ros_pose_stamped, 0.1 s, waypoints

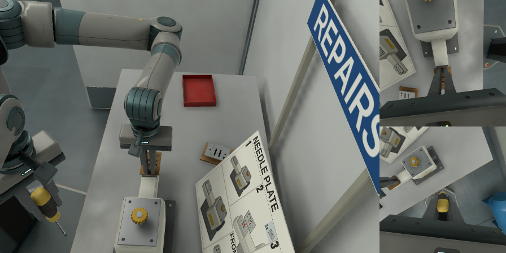R 397 -139 291, 0 0 -100, -42 -91 0, 29. L 511 109 121, 0 0 -100, -97 -24 0, 8. Base. Camera 724 -343 870, -15 64 -75, 96 27 4
right_pose: {position: {x: 0.3966, y: -0.1391, z: 0.2915}, orientation: {x: 0.976, y: -0.218, z: 0.000, w: 0.000}}
right_gripper: {position: 0.0288}
left_pose: {position: {x: 0.5111, y: 0.1090, z: 0.1213}, orientation: {x: 0.788, y: -0.616, z: -0.001, w: 0.001}}
left_gripper: {position: 0.0082}
base: {forward: 0.0000, left: 0.0000, turn_left: 0.000}

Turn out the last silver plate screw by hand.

right_pose: {position: {x: 0.3965, y: -0.1384, z: 0.2918}, orientation: {x: 0.976, y: -0.218, z: 0.000, w: 0.001}}
right_gripper: {position: 0.0000}
left_pose: {position: {x: 0.5106, y: 0.1087, z: 0.1214}, orientation: {x: 0.883, y: -0.469, z: 0.002, w: -0.001}}
left_gripper: {position: 0.0058}
base: {forward: 0.0005, left: -0.0002, turn_left: 0.000}
